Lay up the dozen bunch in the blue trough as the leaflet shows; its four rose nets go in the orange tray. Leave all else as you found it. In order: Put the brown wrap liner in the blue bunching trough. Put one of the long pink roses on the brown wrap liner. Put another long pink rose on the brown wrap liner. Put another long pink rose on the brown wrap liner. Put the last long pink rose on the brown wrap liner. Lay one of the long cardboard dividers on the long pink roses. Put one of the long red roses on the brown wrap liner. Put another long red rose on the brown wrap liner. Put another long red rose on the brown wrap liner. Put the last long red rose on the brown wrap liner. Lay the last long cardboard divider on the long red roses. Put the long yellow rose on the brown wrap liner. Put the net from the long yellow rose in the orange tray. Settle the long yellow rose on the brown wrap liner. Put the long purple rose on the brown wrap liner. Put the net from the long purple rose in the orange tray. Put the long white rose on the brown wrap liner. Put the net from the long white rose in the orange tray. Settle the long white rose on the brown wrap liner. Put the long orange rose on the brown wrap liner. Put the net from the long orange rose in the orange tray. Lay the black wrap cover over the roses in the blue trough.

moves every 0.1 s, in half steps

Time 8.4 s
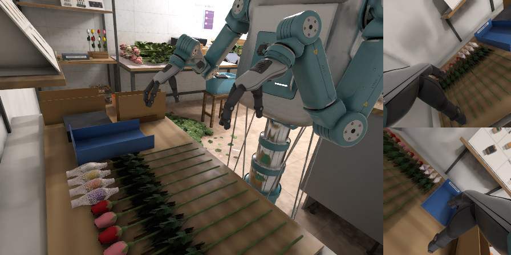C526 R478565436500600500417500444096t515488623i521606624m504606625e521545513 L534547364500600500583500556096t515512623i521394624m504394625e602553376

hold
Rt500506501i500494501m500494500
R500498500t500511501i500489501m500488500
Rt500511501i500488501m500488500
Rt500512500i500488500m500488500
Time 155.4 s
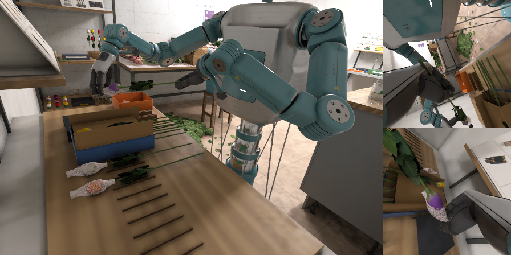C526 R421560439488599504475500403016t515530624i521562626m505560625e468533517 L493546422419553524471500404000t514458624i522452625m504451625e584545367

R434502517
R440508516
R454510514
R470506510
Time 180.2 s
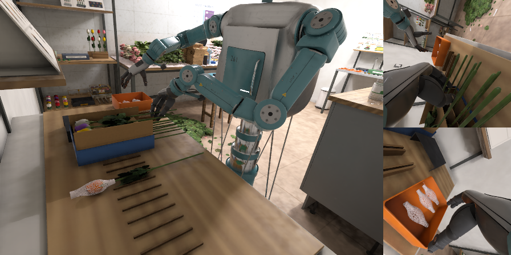C526 R430574518480593530417500444096t515488623i521605624m504606626e492518582 L472582438459587474554500416017t515469624i521438626m504438625e563558398

hold
hold
R500488477 L496494507
R500474452 L493484512
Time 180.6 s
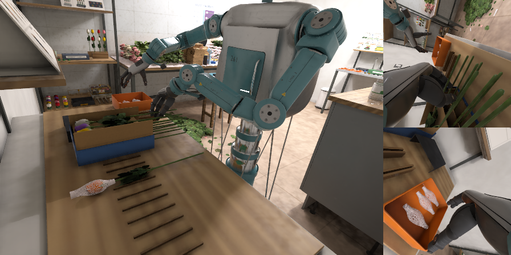C526 R430572515480593530417500445096t515487623i521604625m504607626e491519581 L471581439459587474554500416017t515469624i521438626m504438625e562558399

R499462426 L496458507499500498500
R501456411 L504436491501500496500i500499500m500499500
R503456400498500499500 L518448458506500492500e494478460
R504462396495500497500 L533476427509498487500t500501500m500499500e515478432
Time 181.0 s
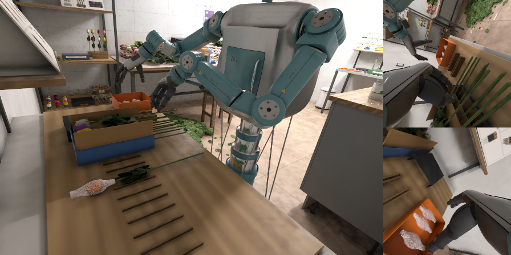C526 R431565498480594529417500445096t515487623i521604625m504607626e483534565 L473571436462589475554500416017t515469624i521437626m504437625e559554395

R503472392495500497500 L540494409512496482500m500499500
R502480390493500496500 L541502404511496480500i500499500m500499500
R502490390490498494500 L542508406512498482500t500501500
R503498392490498494500 L542510406512498482500t500501500i500499500m500499500
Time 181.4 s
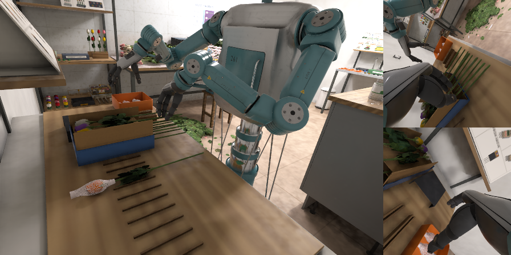C526 R432560472484596524417500444096t515487623i521604625m504607626e476541542 L483571415475595483556500417020t515470624i521436626m504436625e567551382

R504500391490498494500 L541510404511496480500
R504500391490498494500 L539510405509496481500t500501500i500499500m500499500
R501500388490498494500 L537526412509498485500
R501498386490500494500 L532544425507498488500
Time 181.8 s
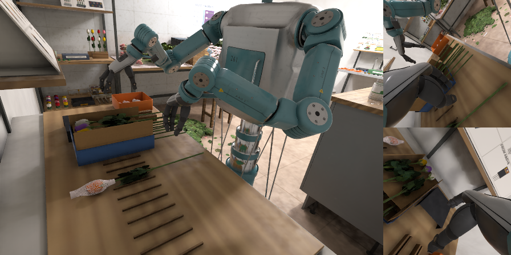C526 R433560451488598518418501443096t515487623i521604625m504607626e474543521 L491574398486598489557500418021t515471624i521435626m504435625e576548373

R502500390490500494500 L524558448504498493500
R502504396491498496500 L514558467
R502522415493498498500 L510548483
R501538434494500500500 L506532490500500500500
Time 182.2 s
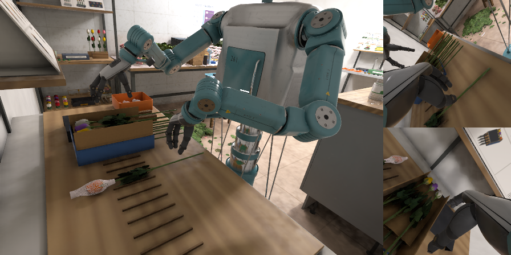C526 R434563427492599513418501443096t515487623i521604625m504607626e475540502 L496587389489599492558499419022t515472624i521435626m504435625e581550372

R501540456 L503516497
R500528475 L500504500
R502516491
hold
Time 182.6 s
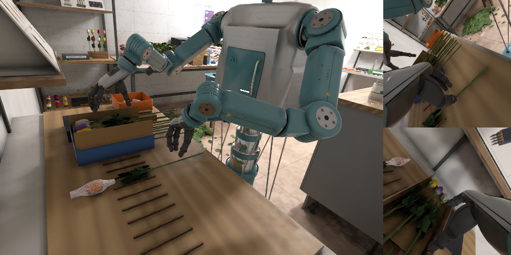C526 R435568422492599512418500443096t515487623i521604625m504607626e478541498 L496588389489599492558500419022t515472624i521435626m504435625e582550372

hold
R498500501
hold
R498502501
R498516499
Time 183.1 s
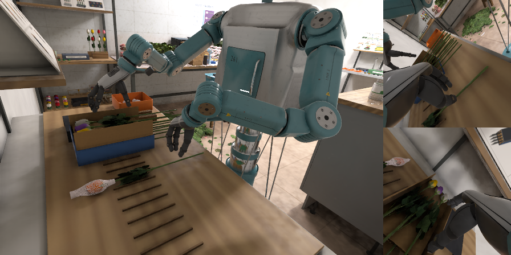C526 R434568422492599511418500443096t515487623i521604625m504607626e478541498 L496588389489599492558499419022t515472624i521435626m504435625e582550372

R498534499502502499500
R498540499
R500536500
R503528497500502500500
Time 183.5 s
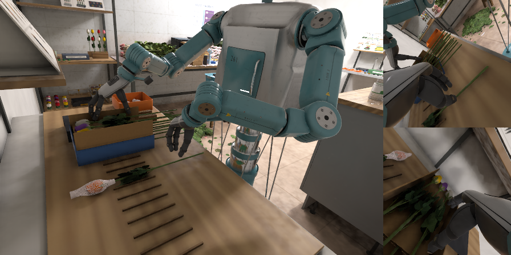C526 R434576422492599512417501444096t515487623i521605624m504607626e480543498 L496588389489599492558499419022t515472624i521435626m504435625e582550372

R504518493
R506508490500504500500
R506502490498504501500
R506502490498504501500e500496494
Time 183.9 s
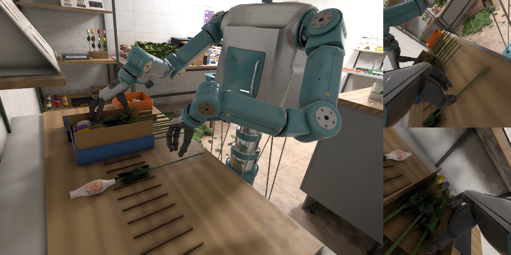C526 R435578420493599512416500446096t515487623i521605625m504607626e481544496 L496588389489599492558500419022t515472624i521435626m504435625e582550372

R506502490501506502500
R506500490501506502500
R506500490500504500500
hold
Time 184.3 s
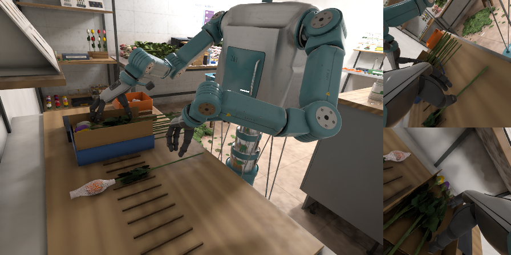C526 R436578419493599513414500449096t514488623i521605625m504607626e481543494 L496588389489599492558499419022t515472624i521435626m504435625e582550372

hold
hold
R497486503t502500500i501502499 L499516496
R494468510t503502501i501501500m500498500 L496530493t500499500i500501500m500501500
R491440513500496500500i500501500 L496538493
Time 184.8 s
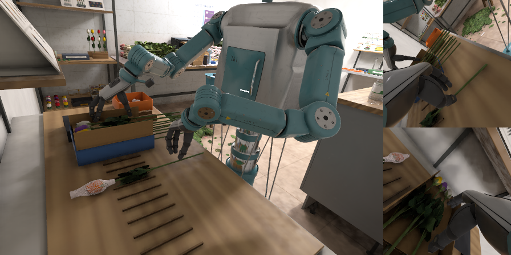C526 R436576419493599512414500449096t515488623i521604625m504607626e481542495 L496590389489599492558500419022t515471624i521435626m504435625e582551373

R490420515500490500500t500507502i500498501m500497500 L495538495i500502500
R484418525500478500500t499505501i500495501m500496500 L495532497t500499500m500501500
R479430537500468500500t499505501i500493501m500493500 L498522499t500497500i500505500m500503500
R475446540500462500500t499504500m500489500 L498512501t500495500i500507500m500505500
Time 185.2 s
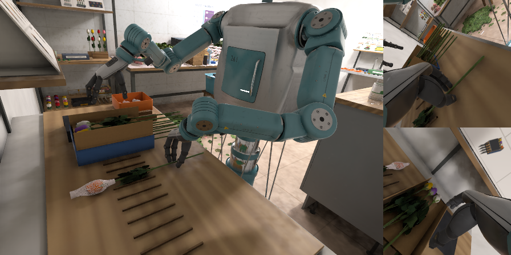C526 R432559424490599511423499437091t515494625i521599626m504601626e475538500 L494598388489599492558500419018t515470624i521438626m504437625e581552375

R477456539500460500500t500506500i500494500m500489500 L501506502t500495500i500507500m500505500
R477458537500460500500t500510500i500490500m500489500 L501504502t500495500i500508499m500505500
R477458537500460500500t500510500i500490500m500494500 Lt500495500i500508499m500505500
R475458538501462498500t500510500i500491500m500495500 Lt500495500i500506499m500506500
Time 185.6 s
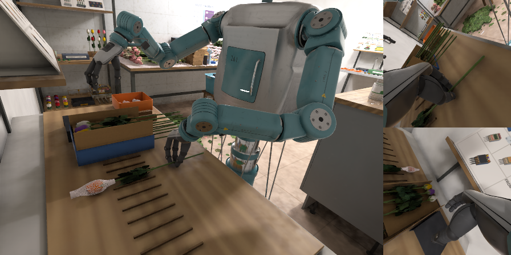C526 R428551431488599508442499419072t515502625i521590626m504589626e469534509 L494598388489599492558500419006t515465625i521445626m504442626e581552375

R477462537501462498500t500510500i500491500m500493500 L501504498t500495500m500506500
R480466532500466500500t500509500i500490500m500489500 Lt500497499i500503499m500501499
R482472527500472500500t500509500i500492500m500495500 Lt501490496i499508497m500502498
R489480520500480500500t500502500m500495500 Lt502483493i499513495m500504497
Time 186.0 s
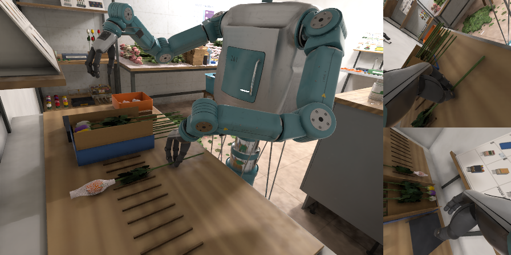C526 R423542439486599504467500406048t515515625i521577626m504579626e466529515 L494598388489599492558500419000t515461624i521448626m504446625e581552375

R493488512500486500500t500502500m500496500 Lt502481492i499514494m500506497
R495494505t500501499i500497499m500498499
Rt500508499i500494499m500497499
R500500500t500502500i500499500m500499500 Li496511495
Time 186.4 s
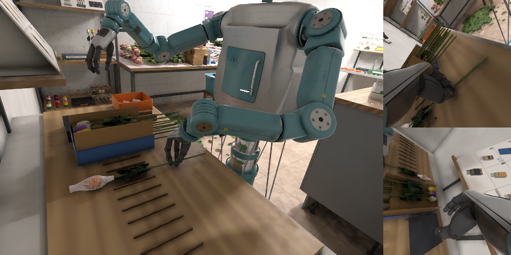C526 R421540441486599503473500404043t515517624i521574625m504576625e465527516 L494598388489599492558500419000t515459623i524451625m504447625e581552375

Ri500502500
L500500500
L501482502496500507500t504488496i499509496m500502499
L501462502490500515500t505487495i500511495
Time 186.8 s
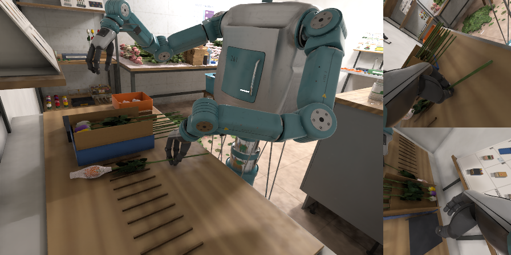C526 R421540441486599504473500404041t515519625i521575625m504575625e465527516 L494597388487599491558500419000t512456622i520451625m504449624e582553375

L501442504485500523500m501503499
L499432504480502528500t504492497i499507497m501502499
L495432503479502530500t503497499i498504498m501500500
L490438501480500532500t503496499m500501500
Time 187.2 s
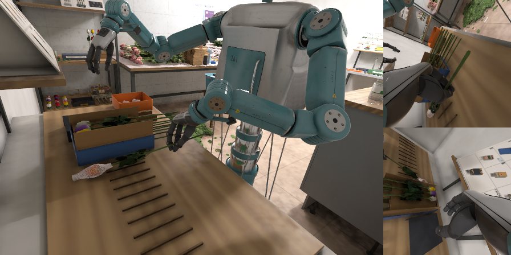C526 R421540441486599504473500404041t515519625i521575625m504575625e465527516 L493584388469592477558499418000t513456622i521451625m505448624e589552372

L489444499480500532500t503496499m500501500e523506500
L491446498478502533500e521506503
L496450499477502531500
L500450506478500533500
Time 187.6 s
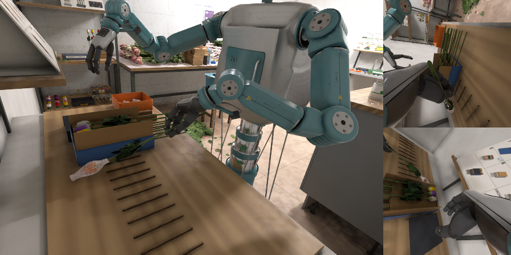C526 R421540441486599504473500404041t515519625i521575625m504575625e465528516 L491572387449578464557499418000t513457623i521451625m504448625e594553372

L503450526479502530500
L500448548482504527500
L493448568487506522500
L487452578491510515500
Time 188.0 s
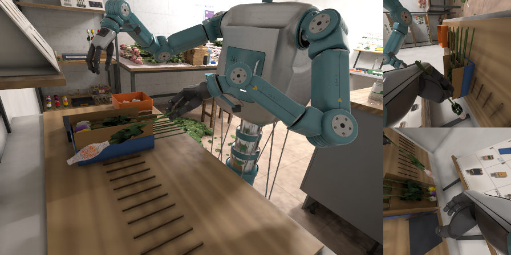C526 R421540441486599504473500404041t515519625i521575625m504575625e465528516 L490562394435562456556499417000t513457623i521451625m504448625e595556376

L490458573494520510500
L497466559498532507500
L505474542499538504500e491478473
L509480533499540502500t503494498i499506498m500501499e498472468
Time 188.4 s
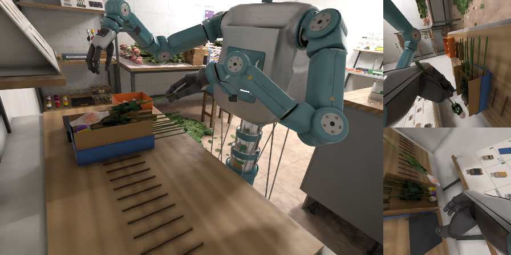C526 R421540441486599504473500404041t515519625i521575625m504575625e465528516 L488553409424556466541500409000t513457623i521451625m504448625e590554375

L509484527501540502500t503492498i499507498m500502499e499468465
L509488520501540502500t503491497i499509497
L511488518501540502500t504489496i499510496m500503499
L509486518501540502500t504487495i499512495m500504498
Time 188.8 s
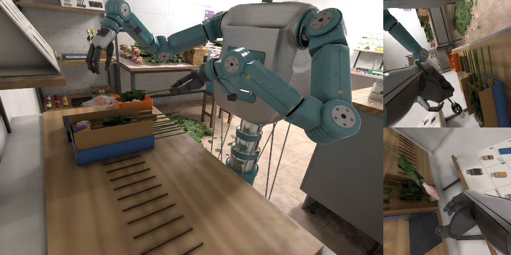C526 R421540441486599504473500404041t515519625i521575625m504575625e465527516 L490549416417555492509499400000t513456623i520451625m504448625e590547367

L508486516501538502500t505485493i499512494
L510486516501538502500t504491496i500508496m500502498
L510488514500534500500t504495499i500506498m500502499
L507492513500528500500
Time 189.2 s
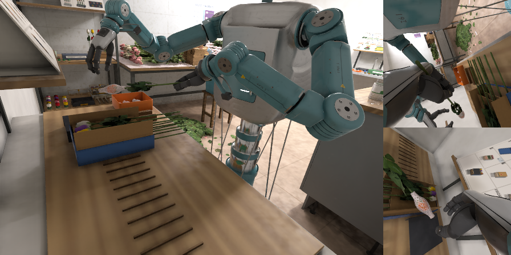C526 R421540441486599504473500404041t515519625i521575625m504575625e465527516 L492546420417554515482499402000t512456622i521451625m504448624e586543364

L505494511500520500500
L504496507500514500500
L501498504
L501500502
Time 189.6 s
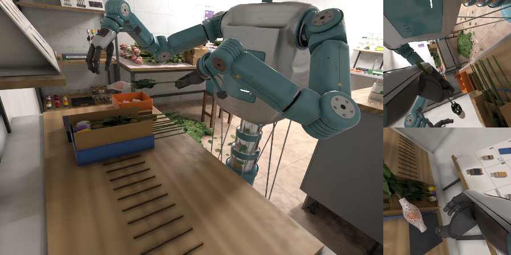C526 R421540441486599504473500404041t515519625i521575625m504575625e465527516 L493545422419554524471499404000t512457623i521451625m504448625e584542364

hold
hold
hold
R511520510499504498500
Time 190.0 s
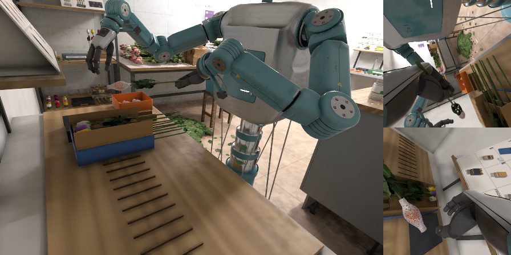C526 R421540441486599504473500404041t515519625i521575625m504575625e465527516 L493545422419554524471499404000t512457623i521451625m504448625e584542364

R523542517501510496500t500501500i500498500m500498500
R528558520501510496500t500505499
R528562513499508498500t500503500m500498500
R520554507500506500500
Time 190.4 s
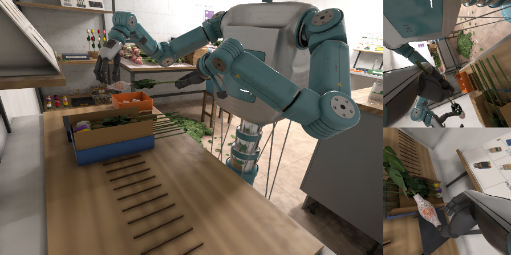C526 R427551444488599504467500406036t515522624i521573625m504573625e469535521 L493545422419554524471499404000t512457623i521451625m504448625e584542364

R511538503t500505499i500496499m500498499
R504518499t500501500i500499500m500499500
R502506499t500505499i500497500m500498500
Rt500498501i500500501m500500501
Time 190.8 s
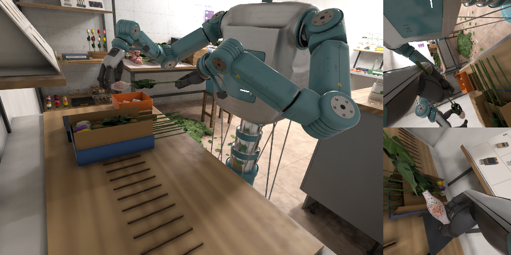C526 R428556445488599505466500406030t515525624i521571625m504571625e470538523 L493545422419554524471499404000t512457623i521451625m504448625e584542364

Rt500501500i500499500m500498500
Rt500503500i500496500m500495500
Ri500495500
Rt500504500m500495500
Rt500503500i500495500m500495500
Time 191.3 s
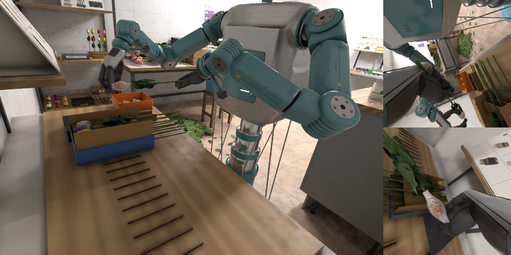C526 R428556445488599505466500406023t515528624i521566625m504566625e470538523 L493545422419554524471499404000t512457623i521451625m504448625e584542364

Rt500503500i500495500m500495500
Rt500503500i500495500m500495500
Rt500499500i500500499m500495500
Rm500495500
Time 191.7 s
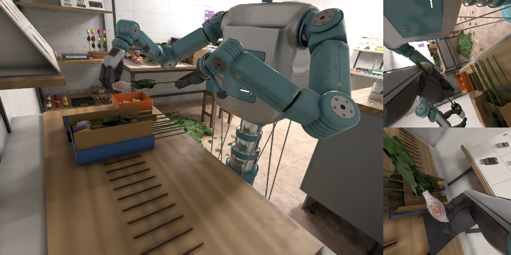C526 R428556445488599505466500406018t515528625i521564626m504561626e470538523 L493545422419554524471499404000t512457623i521451625m504448625e584542364

Rt500503499i500496499m500500499
Rt500509498i500493499m500500499
Rt501513497i499492499m500499499
Ri499492498m500497499
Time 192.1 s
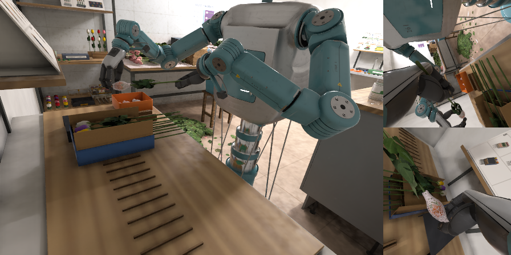C526 R428556445488599505466500406017t515529624i521563626m504561625e470538523 L493545422419554524471499404000t512457623i521451625m504448625e584542364

R500502500
R500508500
R500516500
R500518500
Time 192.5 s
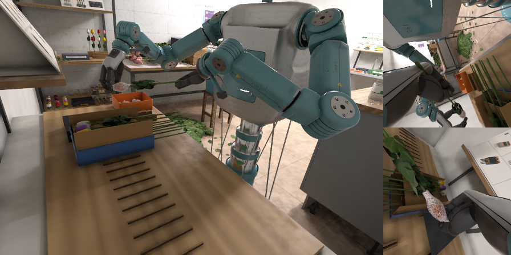C526 R428558445488599505466501406016t515530624i521563626m504560625e471539523 L493546422419554524471500404000t512457623i521451625m504448625e584542364

R499514502 L500500500501500502500
R487508506
R472502512
R453498517
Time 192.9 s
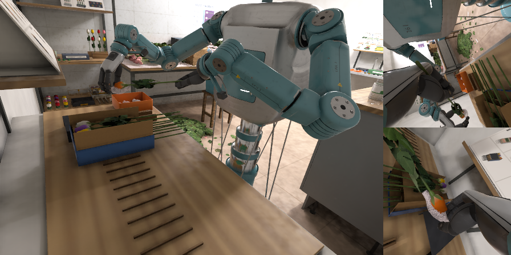C526 R425560446488599505466501406016t515530624i521563626m504560625e471539524 L493545422419553524471499404000t512457623i521451625m504448625e584542364

R439498520
R438504523
R444510521
R455508516
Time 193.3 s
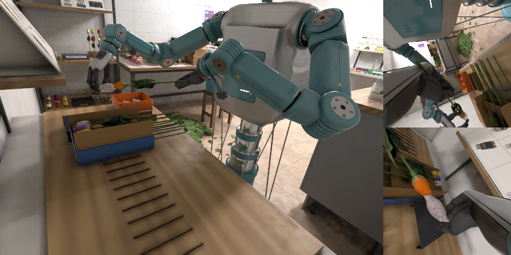C526 R414561450489599505466501406016t515530624i521563626m504560625e468535523 L493545422419553524471499404000t512457623i521451625m504448625e584542364

R470504512
R487502506
R497500503500500500500
hold
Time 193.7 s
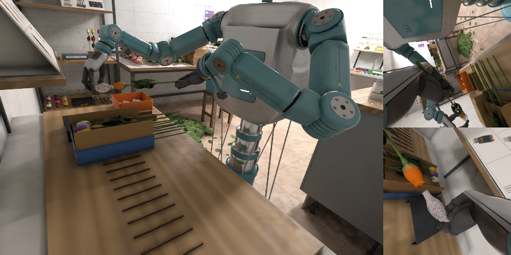C526 R409561452489599505466501406016t515530624i521563626m504560625e467533522 L493546422419553524471499404000t512457623i521451625m504448625e584542364

R500500500
R501500504 L498500501
R506504521501506502500 L492502508500492500500
R512508544503514505500 L482504517499482498500
R520512567506524507500 L473508530499472498500
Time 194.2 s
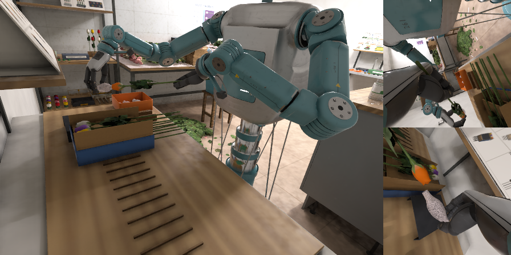C526 R410562456487599506461501408016t515530624i521563626m504560625e469535527 L491546423418554519477500403000t512457623i521451625m504448625e583543365

R526514582506528509500 L466510536500466500500
R528518592508530508500 L462512537502462499500t504493497i500507497m500503499
R529518596508532508500e535506592 L458510538502462499500t504491497i500508497
R529518596509532510500 L456510538500462500500t504489496i499509496m501504498
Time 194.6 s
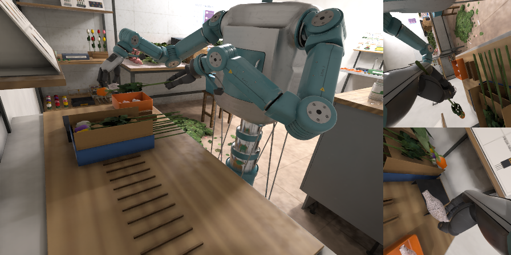C526 R415565473483598514444502417016t515530624i521563626m504560625e475539545 L484548429416555500500500400000t513457623i521452625m504448625e576549373

R529520596509532510500i500491497m500498499 L456512538500460500500t504487496i498510496m501504498e459544579
R527520596508532508500 L456510538499460498500t504486494i498511495m501505497e459542589
R527522594508530508500 L458510536499460498500t505484493i498513494m500506497e458534592
R524530591508528508500 L458510536500460500500
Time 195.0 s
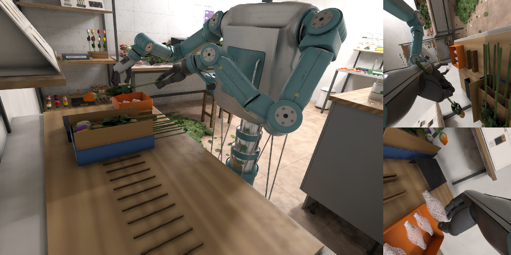C526 R420569494480595523426501432016t515530624i521562625m504560625e484537563 L475550436420556477528500404000t513456623i522452625m505448625e567556390

R522544585506524507500 L460512535500462500500
R516562570503516505500 L463510532499466498500t503486494i496508496
R511578551 L470508527498472499500e469496556
R508576529502502499500 L478506518498480501500e475490529
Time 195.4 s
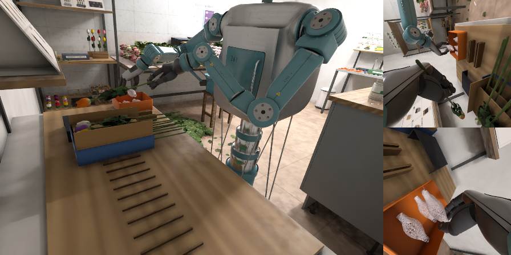C526 R424582512479593529417499444016t515530624i521562625m504560625e493536573 L466553443430556455554500416000t513454622i524456623m504448625e560559406

R504566514 L484504510500486500500t503489496i496506497m501505498e481490513
R501548504 L491502504t503495499i497503499m501503499
R500530500 L497500503500498500500t503497499i498502499
R499514498
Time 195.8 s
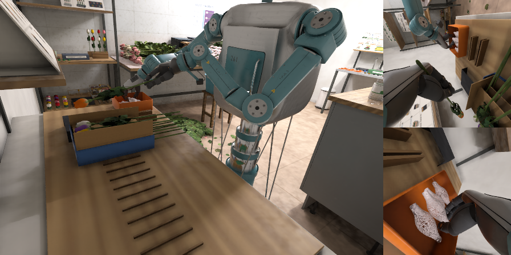C526 R425593514480593530417500444016t515530624i521562625m504560625e496539572 L464553444434556451559500420000t512455623i521454624m504448625e557557408

R500506500 Lt504495498i499504498
Lt504495499
hold
Rt502508498i499493498 L499504498
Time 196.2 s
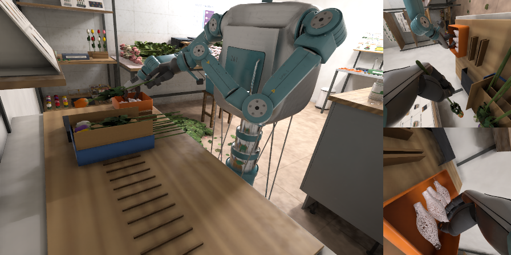C526 R425593514480593530417500444016t515530624i521562625m504560625e496540572 L464553444434556451559500419000t512455623i521454624m505448625e557557408

Rt501503500i500498500m500499500 L496522491e504498482
Rt500499500i500501500m500501500 L490542486e506496469
Rt500499500i500501500m500502500 L490550484m500504498e510500475
R498494501t500498500i500502500m500502500 L491548488502498499500e513506488
